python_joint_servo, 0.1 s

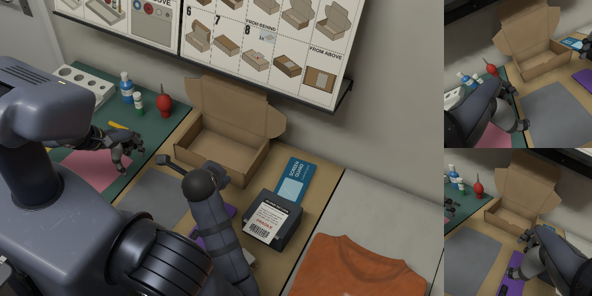R joints 13 21 -38 134 9 -93 54, 410 -52 122, 0 29 -96, 100 0 0, 41, tips 15 9 125, 16 85 125, 6 44 74, -10 40 66, -21 39 60. L joints 23 60 -50 138 26 -67 75, 403 159 107, 0 -29 -96, -100 0 0, 38, tips 15 -10 124, 15 -82 125, 6 -43 75, -10 -40 67, -21 -39 60. Torso joints 729. Base. Camera -189 -482 1135, 56 34 -76, 50 -87 -2
right.servo_j([0.229, 0.362, -0.666, 2.346, 0.162, -1.626, 0.945])
right.gripper.move(0.041)
right.move_thumb(0.015, 0.009, 0.125)
right.move_index(0.016, 0.085, 0.125)
right.move_middle(0.006, 0.044, 0.074)
right.move_ring(-0.010, 0.040, 0.066)
right.move_little(-0.021, 0.039, 0.060)
left.servo_j([0.400, 1.048, -0.873, 2.407, 0.447, -1.167, 1.309])
left.gripper.move(0.038)
left.move_thumb(0.015, -0.010, 0.124)
left.move_index(0.015, -0.082, 0.125)
left.move_middle(0.006, -0.043, 0.075)
left.move_ring(-0.010, -0.040, 0.067)
left.move_little(-0.021, -0.039, 0.060)
torso.move(0.729)
base.move(0.000, 0.000, 0.000)

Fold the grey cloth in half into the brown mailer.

right.servo_j([0.170, 0.312, -0.738, 2.312, 0.070, -1.548, 0.986])
right.gripper.move(0.035)
right.move_thumb(0.015, 0.012, 0.125)
right.move_index(0.016, 0.081, 0.125)
right.move_little(-0.021, 0.040, 0.059)
left.servo_j([0.341, 1.032, -0.885, 2.390, 0.392, -1.106, 1.340])
left.gripper.move(0.032)
left.move_thumb(0.015, -0.014, 0.124)
left.move_index(0.015, -0.079, 0.125)
